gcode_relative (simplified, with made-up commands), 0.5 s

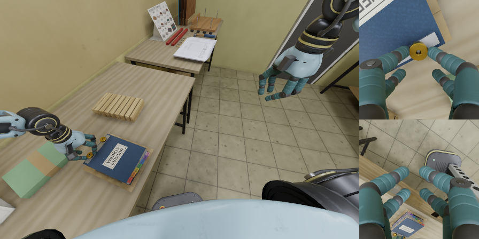R 358 -350 315, 0 0 -100, -99 -17 0, 12, tips 18 -21 131, 19 8 131, -19 8 131, -19 -21 131. L 386 340 78, 0 0 -100, -48 88 0, 22, tips 19 18 131, 19 -20 133, -19 -28 131, -19 28 131. Base. Camera 125 -14 570, 58 -10 -80, -18 -98 0

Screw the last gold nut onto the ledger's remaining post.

T1 G91 G1 X0.0 Y0.0 Z0.0 A0.0 B0.0 C0.0 S12.6
T2 G91 G1 X0.4 Y-0.2 Z0.0 A0.0 B0.0 C-1.5 S6.4
T2 M100 (thumb) 0.4 -3.4 -1.3
